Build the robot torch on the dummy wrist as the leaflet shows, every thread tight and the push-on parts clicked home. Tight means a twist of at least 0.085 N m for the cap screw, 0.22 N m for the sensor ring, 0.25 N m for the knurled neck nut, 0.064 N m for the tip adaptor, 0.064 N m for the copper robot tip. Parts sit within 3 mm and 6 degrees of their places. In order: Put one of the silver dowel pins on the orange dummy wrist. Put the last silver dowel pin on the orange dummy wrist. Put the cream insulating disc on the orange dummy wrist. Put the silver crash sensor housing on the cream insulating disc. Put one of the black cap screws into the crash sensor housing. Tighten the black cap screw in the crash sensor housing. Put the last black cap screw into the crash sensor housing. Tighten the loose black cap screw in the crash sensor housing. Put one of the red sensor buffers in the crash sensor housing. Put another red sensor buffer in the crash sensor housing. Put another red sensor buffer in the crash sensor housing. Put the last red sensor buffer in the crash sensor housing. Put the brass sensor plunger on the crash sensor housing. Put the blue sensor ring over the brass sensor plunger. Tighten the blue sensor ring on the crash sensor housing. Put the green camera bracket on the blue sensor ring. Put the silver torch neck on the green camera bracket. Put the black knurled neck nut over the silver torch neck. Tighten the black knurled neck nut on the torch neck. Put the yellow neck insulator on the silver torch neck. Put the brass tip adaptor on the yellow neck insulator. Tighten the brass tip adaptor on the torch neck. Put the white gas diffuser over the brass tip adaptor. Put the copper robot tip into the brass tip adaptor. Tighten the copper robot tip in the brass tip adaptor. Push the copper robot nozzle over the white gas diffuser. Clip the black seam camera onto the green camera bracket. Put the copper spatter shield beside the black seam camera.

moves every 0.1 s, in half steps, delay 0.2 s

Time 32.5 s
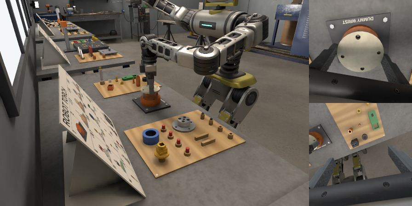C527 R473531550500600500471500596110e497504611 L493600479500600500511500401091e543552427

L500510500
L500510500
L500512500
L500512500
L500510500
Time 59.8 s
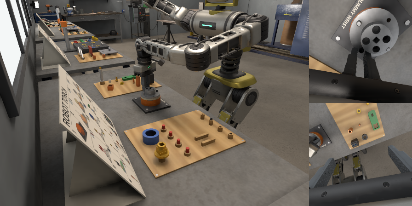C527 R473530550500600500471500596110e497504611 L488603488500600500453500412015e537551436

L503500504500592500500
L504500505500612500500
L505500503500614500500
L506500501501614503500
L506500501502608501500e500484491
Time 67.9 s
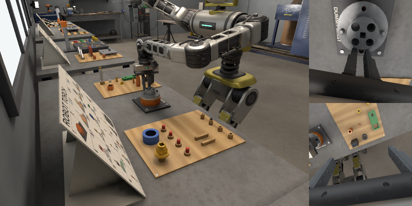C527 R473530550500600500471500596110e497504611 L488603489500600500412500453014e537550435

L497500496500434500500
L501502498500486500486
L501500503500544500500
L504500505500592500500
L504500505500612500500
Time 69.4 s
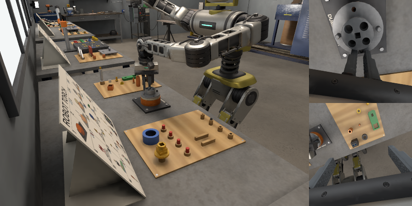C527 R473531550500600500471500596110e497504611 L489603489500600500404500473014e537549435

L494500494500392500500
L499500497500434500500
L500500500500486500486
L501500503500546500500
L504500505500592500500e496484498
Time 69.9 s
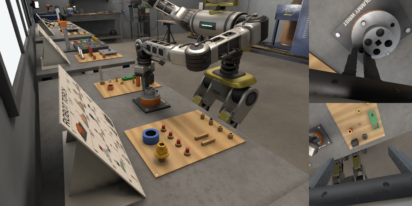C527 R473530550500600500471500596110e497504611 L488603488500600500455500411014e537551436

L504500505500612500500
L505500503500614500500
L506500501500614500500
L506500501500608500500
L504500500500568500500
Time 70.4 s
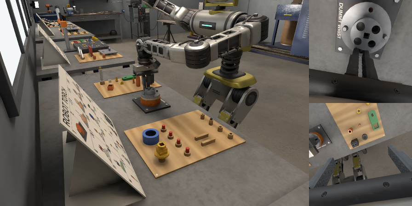C527 R473530550500600500471500596110e497504611 L489603489500600500402500478009e537548435

L502500501500516500510
L497500501500454500505e500498500
L496500500500408500500
L492500498500388500500
L493500496500384500500
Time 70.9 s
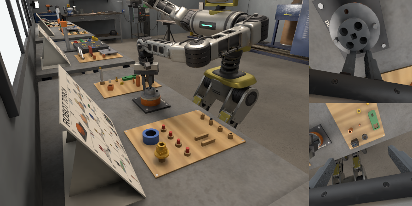C527 R473530550500600500471500596110e497504611 L489603489500600500400500494014e537548435

L495500497500384500500e501508503
L496500495500394500500
L497500496500434500500
L498500499500484500486
L501500503500544500500
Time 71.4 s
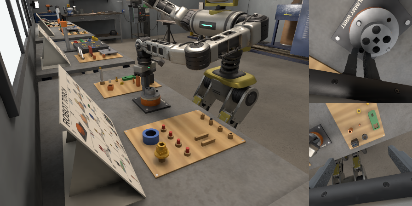C527 R473530550500600500471500596110e497504611 L488603488500600500452500412014e537551436

L504500505500592500500
L504500505500612500500
L507500504500616500500
L506500501500616500500e499482493
L506500501500608500500
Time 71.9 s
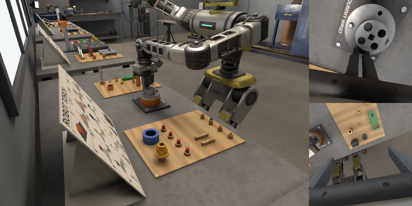C527 R473531550500600500471500596110e497504611 L489603489500600500409500458009e537549435

L504500500500566500500
L502500501500514500510
L497500501500456500505
L494500499500408500500
L492500498500388500500
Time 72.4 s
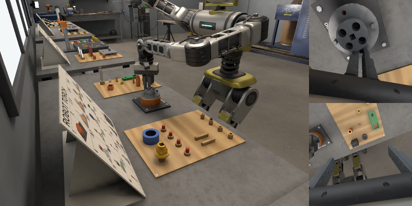C527 R473530550500600500471500596110e497504611 L490603489500600500401501512019e537547435

L495500497500386500500e501508503
L495500497500384500500
L494500494500392500500
L497502496500434500500
L500500500500484500486
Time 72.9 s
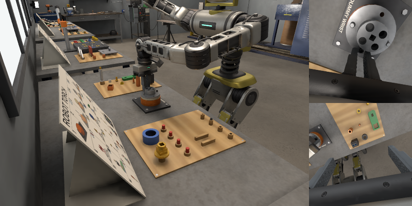C527 R473530550500600500471500596110e497504611 L488603488500600500440500420014e537551436

L502500501500544500500
L504500505500592500500
L505500503500612500500e497484496
L507500504500616500500
L508500502499616502500
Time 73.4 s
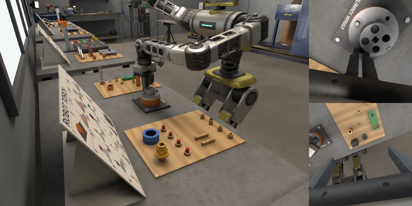C527 R473531550500600500471500596110e497504611 L488603488500600500421500439009e537549436

L507500499499608502500
L504500500500566500500
L503498499500522500500
L500498500500504500500
hold
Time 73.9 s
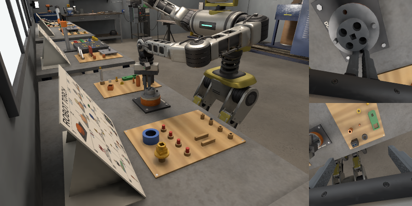C527 R473531550500600500471500596110e497504611 L490603489500600500402500519009e537548434

hold
hold
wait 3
L497496501500452500510e500498500
L494496499500402500505
L492498498501386498500
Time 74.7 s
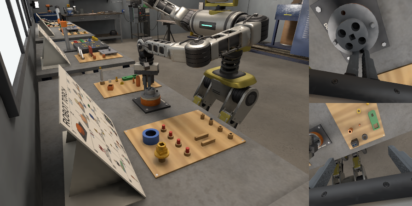C527 R473531550500600500471500596110e497504611 L490603489500600500401500515009e537548435

L495502497501386498500e500510504
L495502497500384500500
L496500495500392500500
L497500496500434500500
L499500497500484500486
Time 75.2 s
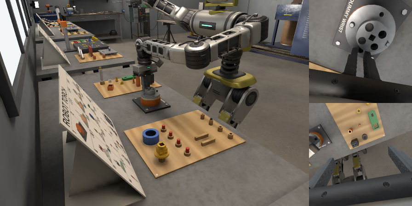C527 R473531550500600500471500596110e497504611 L488603488500600500440500420014e537551436

L503500504500544500500
L503500504500592500500
L505500503500614500500e497482496
L505500503499616502500
L506500501499614502500
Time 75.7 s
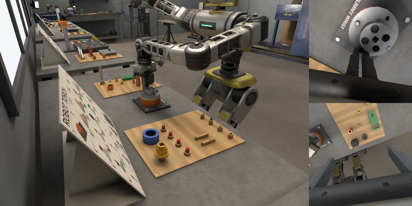C527 R473530550500600500471500596110e497504611 L488603489500600500421500439008e537549435

L507500499500606500500
L504500500500568500500
L501500498500516500510
L498500499500454500506
L494500499500408500500e497502505
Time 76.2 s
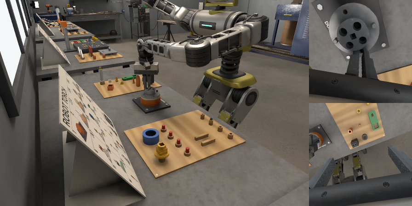C527 R473531550500600500471500596110e497504611 L490603489500600500402500518008e537547434

L493500501500388500500
L494500499500386500500
L496502495501386498500
L494500494500392500500
L497500496500432500500
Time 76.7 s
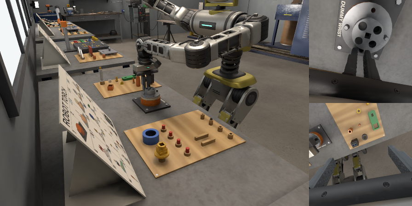C527 R473531550500600500471500596110e497504611 L488603488500600500424500435014e537550435

L500500500500484500486
L501500503500546500500e496486500
L503500504500592500500
L504500505500612500500
L505500503499616502500
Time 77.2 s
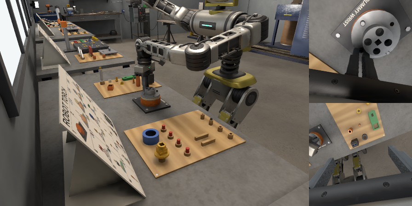C527 R473531550500600500471500596110e497504611 L488603488500600500435500424008e537549435

L506500501499616502500
L506500501500608500500
L504500500500566500500
L500500500500514500510
L497500501500456500506e499498502
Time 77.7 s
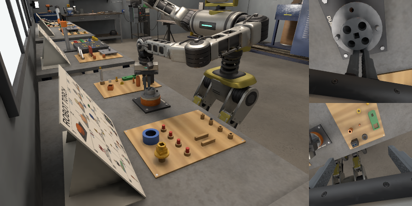C527 R473530550500600500471500596110e497504611 L490603489500600500401500515008e537547435

L494500499500408500500
L492500498500388500500
L495502497500386500500
L496500495500386500500e501510503
L496500495500392500500
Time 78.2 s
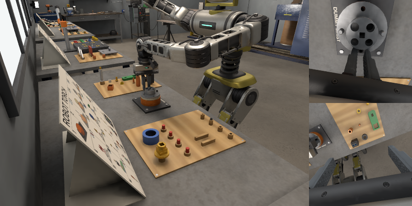C527 R473531550500600500471500596110e497504611 L488603488500600500412500453014e537550435

L496500498501432498500
L500500500501484498486
L501500503500546500500
L504500505499592502500
L505500503500612500500e498482495
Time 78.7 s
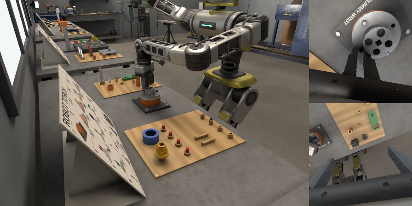C527 R473531550500600500471500596110e497504611 L488603488501600500450500413009e537551436

L508500502500616500500
L506500501500614500500
L507500499500606500500
L505500498500568500500
L501500498500516500510
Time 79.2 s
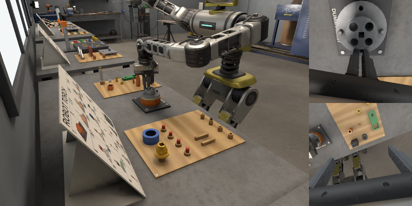C527 R473531550500600500471500596110e497504611 L489603489500600500400500499008e537547435

L496500498500454500506
L494500499500408500500e497502505
L493500501500388500500
L494500499500384500500
L496502495501384498500
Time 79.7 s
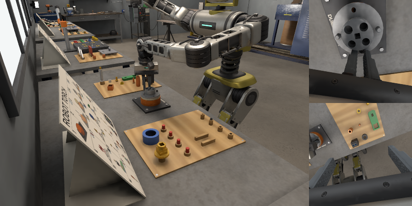C527 R473530550500600500471500596110e497504611 L489603489500600500404500473014e537548435

L496500495500394500500
L496500498500434500500
L500500500500484500487
L502500501500544500500e496486498
L503500504500592500500
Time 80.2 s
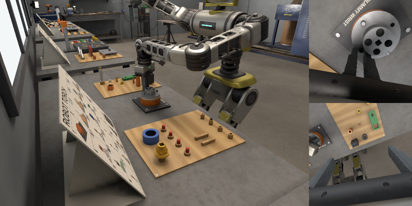C527 R473530550500600500471500596110e497504611 L488603488500600500455500411014e537551436

L505500503500612500500
L505500503500616500500
L506500501500616500500
L507500499499606502500
L504500500499566502500
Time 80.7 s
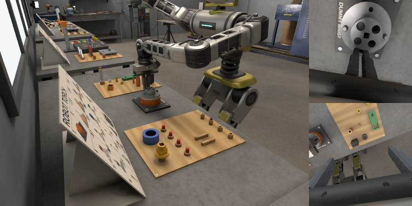C527 R473530550500600500471500596110e497504611 L489603489500600500402500479008e537548435

L500500500500516500510
L497500501500456500506e499498502
L496500500500408500500
L492500498500388500500
L493502496501384498500
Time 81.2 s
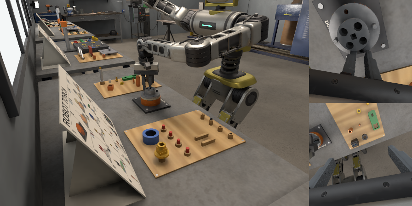C527 R473530550500600500471500596110e497504611 L489603489500600500400500494014e537548435

L496502495501384498500e501510503
L496500495500394500500
L496500498500434500500
L500500500500484500486
L503498504500544500500
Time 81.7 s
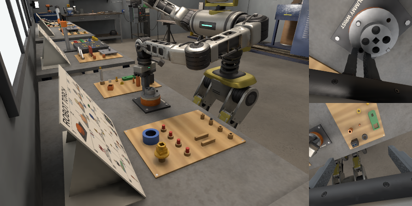C527 R473531550500600500471500596110e497504611 L488603488500600500452500412014e537551436

L504498505500592500500
L505498503500612500500
L505498503500616500500e497482496
L506498501499616502500
L507498499499608502500
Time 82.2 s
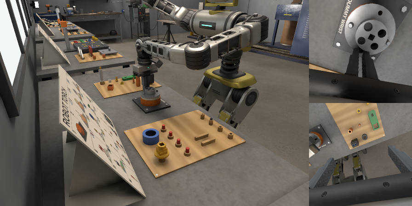C527 R473531550500600500471500596110e497504611 L488603489500600500409500458009e537548435

L504498500500566500500
L501498498500522500500
hold
hold
L497496496500462500510
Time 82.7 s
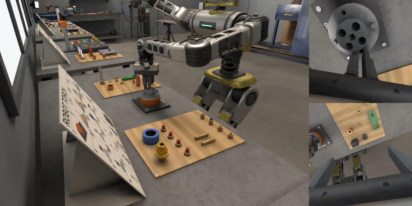C527 R473530550500600500471500596110e497504611 L490603489500600500402500519009e537547434

L497494494500422500505
L496496495500408500500e499502502
L496502498498406499500
L498502499500406500500
L498500499501414498500
